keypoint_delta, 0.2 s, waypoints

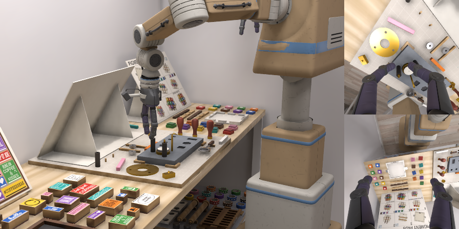R 317 139 2068, 0 100 0, -56 0 -83, 126, tips 0 -74 146, 0 74 147. L -69 420 1512, -2 100 7, -36 -7 93, 27, tips 0 22 146, 0 -22 147. Base. Camera 540, 0 23 97, 100 -1 0

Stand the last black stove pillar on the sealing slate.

R500500500 L461504486479496498505500527t500500500i500500500 B500500500
